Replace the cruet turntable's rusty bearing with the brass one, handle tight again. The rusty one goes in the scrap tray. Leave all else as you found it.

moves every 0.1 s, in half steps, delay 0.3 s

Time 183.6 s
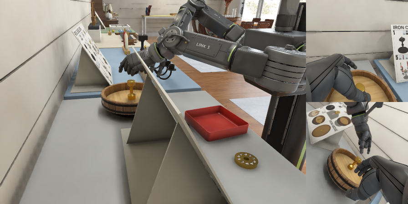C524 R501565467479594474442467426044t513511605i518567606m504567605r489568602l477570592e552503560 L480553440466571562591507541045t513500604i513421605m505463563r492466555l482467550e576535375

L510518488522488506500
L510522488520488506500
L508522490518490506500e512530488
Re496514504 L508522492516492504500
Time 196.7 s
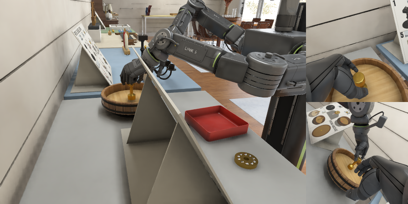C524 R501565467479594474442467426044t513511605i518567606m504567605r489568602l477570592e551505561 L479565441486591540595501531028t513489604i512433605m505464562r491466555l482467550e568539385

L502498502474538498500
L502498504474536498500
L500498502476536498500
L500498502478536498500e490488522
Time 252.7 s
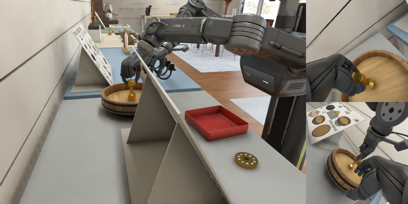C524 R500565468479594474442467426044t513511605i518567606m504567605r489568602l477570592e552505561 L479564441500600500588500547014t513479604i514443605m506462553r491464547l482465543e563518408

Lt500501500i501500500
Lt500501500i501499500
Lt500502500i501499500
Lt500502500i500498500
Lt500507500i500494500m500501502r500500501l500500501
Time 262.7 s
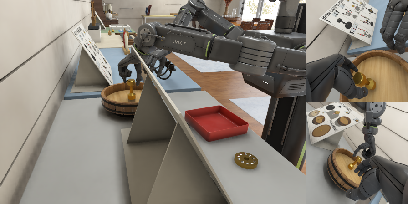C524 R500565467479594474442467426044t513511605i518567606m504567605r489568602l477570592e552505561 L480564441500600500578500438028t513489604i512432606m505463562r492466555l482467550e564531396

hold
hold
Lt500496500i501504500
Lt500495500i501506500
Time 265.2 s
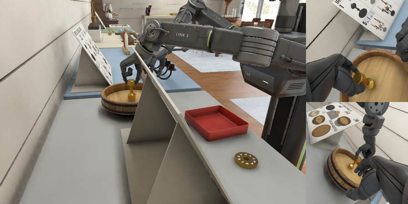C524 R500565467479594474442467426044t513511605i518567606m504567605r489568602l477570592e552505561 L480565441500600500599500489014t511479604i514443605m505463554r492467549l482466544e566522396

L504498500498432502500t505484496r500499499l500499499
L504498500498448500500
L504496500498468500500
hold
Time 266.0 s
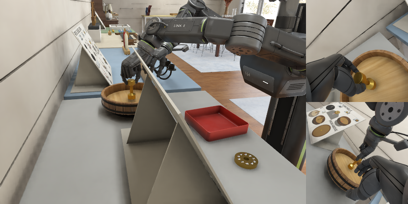C524 R500565467479594474442467426044t513511605i518567606m504567605r489568602l477570592e552505561 L479564441499600500588501547014t513480604i514443605m505462553r492465547l482465543e564518408

hold
Lt502489498i501513497
Lt500497500i500503500
Lt500501500i500499500
Lt500502500i500499500
Lt501502500i501499500
Lt500503500i500499500
Lt500506500i500494499m500501502r500500501l500500501
Lt500507500i500492499m500500505r500502505l501503503
Li499494500m500500505r500501504l501502504
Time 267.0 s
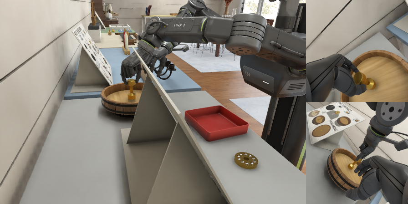C524 R501565468479594474442467426044t513511605i518567606m504567605r489568602l477570592e552505561 L480564441499600500588501547019t513482604i514439606m505462553r491464547l482465543e564518408

Lm500500505r500502503l500501503
Lm500501504r500500504l500500502
Lm500501504l500500503
hold
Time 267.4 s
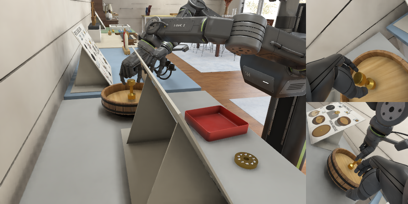C524 R500565468479594474442467426044t513511605i518567606m504567605r489568602l477570592e552505561 L480564441499600500588501547029t513489604i513432606m505463559r491466551l482467546e564518408

Lr500500502
L502500498500504500500l500500501
L502500498500518500500e502498488
L502500498500534500500
L504498498500550500500
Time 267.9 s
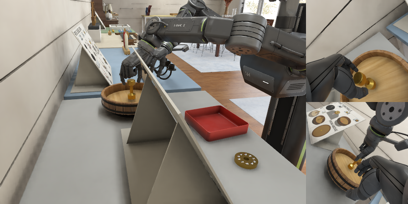C524 R501565468479594474442467426044t513511605i518567606m504567605r489568602l477570592e552505561 L480564441499600500588501547028t513489604i512432606m505464562r491466555l482467549e564518408

L504500498500564500500
L502498498500576500500
L502498500502586500500
L502498500502590502500e506536460
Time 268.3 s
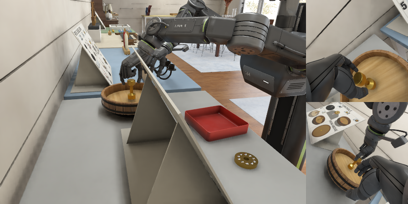C524 R501565468479594474442467426044t513511605i518567606m504567605r489568602l477570592e552505561 L480564441500600500597500524028t513489604i512432606m505464562r491466555l482467550e565518402

L502498498502590502500
L502498498502584502500
L502496498502578502500
L502498498502566502500
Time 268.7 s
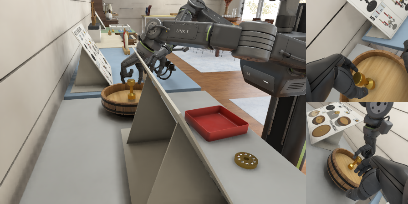C524 R501565467479594474442467426044t513511605i518567606m504567605r489568602l477570592e552505561 L480565441500600500597500475028t513489604i512432606m505464562r491466555l482467550e566523395

L502500498502552502500
L504500498500532500500
L504498498500516500500
L504498500
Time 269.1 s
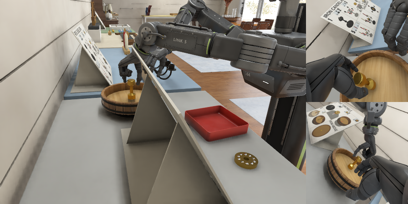C524 R500565467479594474442467426044t513511605i518567606m504567605r489568602l477570592e552505561 L480564441500600500582501442028t513489604i512432606m505464562r491466555l482467550e565530395

hold
hold
Lt500499500
Lt500495500i500505499
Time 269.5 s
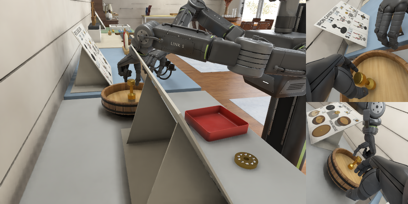C524 R501565467479594474442467426044t513511605i518567606m504567605r489568602l477570592e552505561 L480564441500600501575501434028t513489604i512432606m505464562r491466555l482467550e564531396

hold
Lt500495500i500505500
Lt500496500i500504500
Lt500496500i500505500
Lt500496500i500505500
Lt500496500i500505500
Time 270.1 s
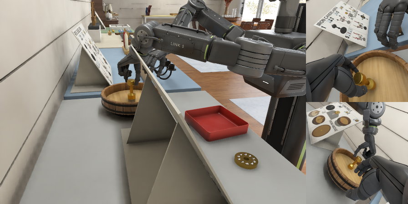C524 R501565467479594474442467426044t513511605i518567606m504567605r489568602l477570592e552505561 L480564441500600501575501434021t513484605i512437605m505464562r491466555l482467550e564531396

Lt499499500i500501500
L502500500500490500500t500493498i501507498m500500499r500500499
L502500500500476500500t501486496i502514496m500500497r500500497l500500498
L502500500500456500500t502482495i503517495l501500498e508476490
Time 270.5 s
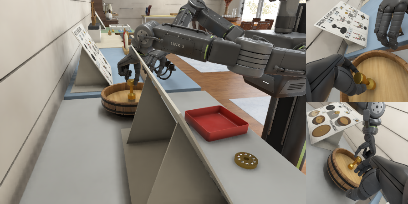C524 R501565467479594474442467426044t513511605i518567606m504567605r489568602l477570592e552505561 L480564441500600501575501434016t513481605i512441606m505464562r491466555l482467550e564531396

L504498500500440500500i502516495m500500497
L504498498500428500500t502486497i501513497m500500497r500500498l501499498
R502500500 L504498500500418500500t502490498i500509498r500500498
L502498500500414502500t502489497i501511497m500500497r500500498l500500498
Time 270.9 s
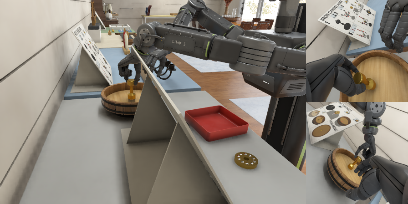C524 R501565467479594474442467426044t513511605i518567606m504567605r489568602l477570592e552504561 L480564441500600500587500451014t512480604i514443605m505464559r491466553l483467548e565527394

L502498500500410502500t502487497i501514496r500500498l500500498e496460542
L502498498500412502500t503485496i502516495m500500498r500500498
L502498498500416500500t503483496i503517495m500500498r500499498l500500498
L502498498500428500500m500499498r500499498l500499498
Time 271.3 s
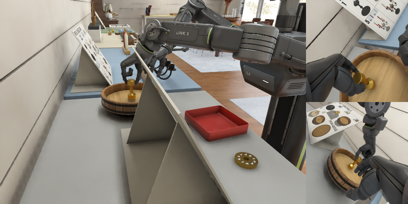C524 R500565467479594474442467426044t513511605i518567606m504567605r489568602l477570592e552505561 L480565441500600500600500496014t512479604i512442605m505463555r492466550l482467545e566521397

L504496500500440500500t502483495
L504496500500458500500t502484495i501516495r500499499
L504494500r500499499
Lt503483495i502517495l500499500
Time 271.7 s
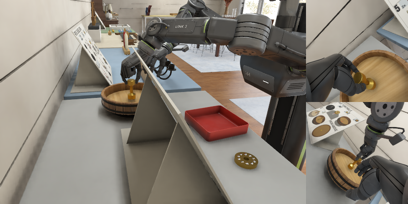C524 R500565468479594474442467426044t513511605i518567606m504567605r489568602l477570592e552505561 L479564441500600501591500541014t513479604i514442605m505463553r492465548l482466543e564518405

Lr500499499
L506494500
hold
hold
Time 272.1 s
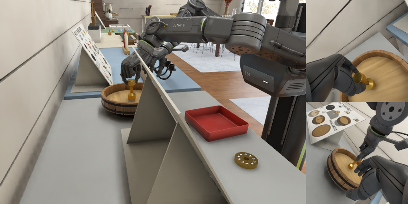C524 R500565467479594474442467426044t513511605i518567606m504567605r489568602l477570592e552505561 L480564441500600500588500547014t513479604i513442605m505462553r492464547l482465543e564517408

L504498500
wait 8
Lt501490498i501511497
Lt500498500i500502500
Lt500501500i500499500
Lt500501500i500499500
Lt500502500i500499500
L502500498t500503500i500498500
Lt500508500i500493500m500501503r500501502l500501502
Lt500508500m500501506r500501503
Lm500501506r500502506l501502504
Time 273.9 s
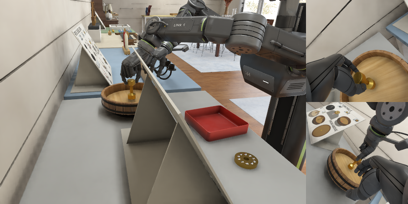C524 R500565468479594474442467426044t513511605i518567606m504567605r489568602l477570592e552505561 L480564441500600500588500547018t513481604i513439606m505462553r492464547l482465543e564517408

Lm500500505l500500503
Lm500500504r500500503l500501504
Lr500500502l500501503
Lr500500502
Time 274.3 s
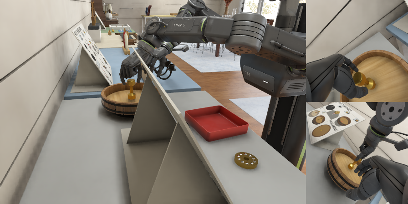C524 R500565468479594474442467426044t513511605i518567606m504567605r489568602l477570592e552505561 L480564441500600500588500547028t513489604i513432606m505464560r492466553l482466547e564518408

Lt499500500
L502498498500504500500
L500498498500518500500
L500500498500534500500
L502500498500552502500
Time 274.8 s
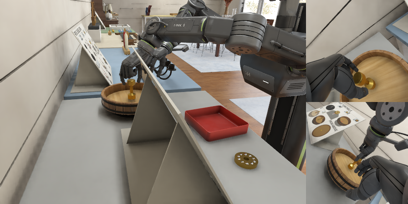C524 R500565468479594474442467426044t513511605i518567606m504567605r489568602l477570592e552505561 L480564441500600500589500546028t513489604i513432606m505464562r492466555l482467550e564518408

L504498498500566502500
L504498498500578502500
L504498498500586500500e510528452
L504498498502588500500
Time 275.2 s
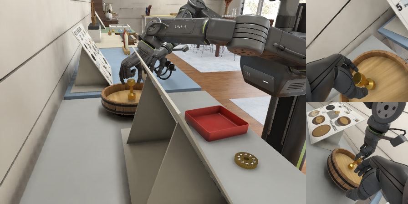C524 R500565468479594474442467426044t513511605i518567606m504567605r489568602l477570592e552505561 L479565441500600500597500523028t512489604i513432606m505464562r492466555l482467550e565519402

L502496498502588500500
L502498498502584502500
L502498498502576502500
L502498500502564502500
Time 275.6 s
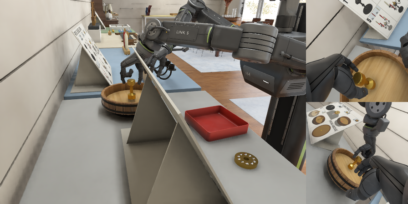C524 R500565467479594474442467426044t513511605i518567606m504567605r489568602l477570592e552505561 L480564441500600500597500475028t512489604i513432606m505464562r492466555l482467550e566524395

L502498500502550502500
L502498500500530502500
L502500500500516500500
hold
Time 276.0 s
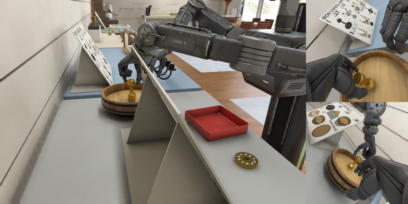C524 R500565467479594474442467426044t513511605i518567606m504567605r489568602l477570592e552505561 L480564441500600501580501440028t512489604i513432606m505464562r492466555l482467550e564530395

hold
hold
Lt500498500i499501500
Lt500495500i499505500
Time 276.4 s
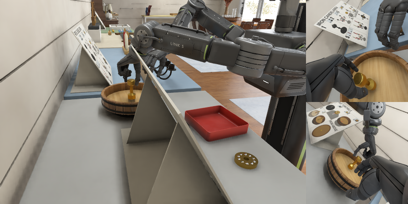C524 R500565467479594474442467426044t513511605i518567606m504567605r489568602l477570592e552505561 L480564441500600501576501435028t512489604i513432606m505464562r492466555l482467550e564531396

Li500505500
Lt500495500i500506500
Lt500496500i500506500
Lt500496500i500506500
Lt500496500i500507500
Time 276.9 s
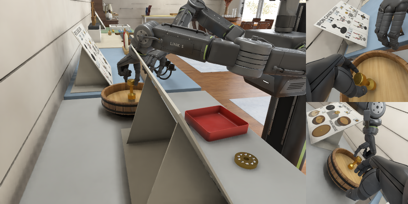C524 R500565467479594474442467426044t513511605i518567606m504567605r489568602l477570592e552505561 L480564441500600501576501435021t512484604i513437606m505464562r492466555l482467550e564531396

Lt500501500i500507500
Lt500497500i500505499
Lt501489498i502510497m500500499r500500499l500500499
Lt502482495i503516494m500500497r500500498l501500498
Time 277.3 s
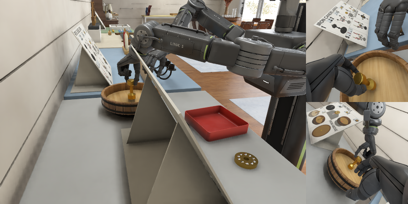C524 R500565467479594474442467426044t513511605i518567606m504567605r489568602l477570592e552505561 L480564441500600501576501435017t512483605i512443606m505464562r492466555l482467550e564531396

Lt502481495i503517494
L504498498500498500500t501480495i502519494m500500497r500500498l501500498
L504498500500488500500t501481495m500500497r500500498l500500498
L504498498500474500500i503519494r500500498e506484492
L504498498500456500500m500500497r500500498l500500498
L504498498500440500500
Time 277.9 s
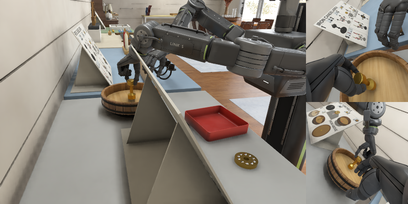C524 R500565468479594474442467426044t513511605i518567606m504567605r489568602l477570592e552505561 L480564441500600501577500436014t512481604i512444606m506464558r492466552l483467547e564531396

L504498498500426500500t503481495m500500497r500500498l500499498
L506498498500416502500
L506498498500412502500m500499498r500499498e502456526
L504498498500410502500
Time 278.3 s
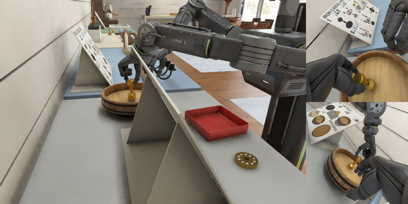C524 R500565468479594474442467426044t513511605i518567606m504567605r489568602l477570592e552505561 L480564441500600500590500456014t511480604i513444606m506464555r492466550l482467545e566526394

L504498498500412500500
L504498500500418500500
L504498500498428500500t503483495r499499499l500499499
L504498500498440500500
